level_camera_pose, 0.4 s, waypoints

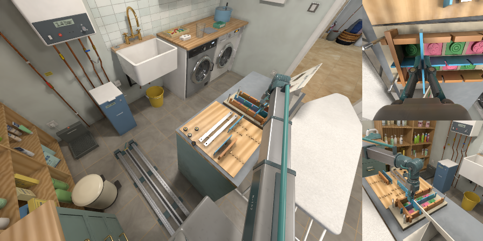R 558 675 631, -1 100 0, -66 0 75, 4. Base. Camera 1613, 0 79 62, 100 0 0
R640669408499600500434500575004 B500500500

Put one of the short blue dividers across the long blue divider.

R640673408500600500434500575000
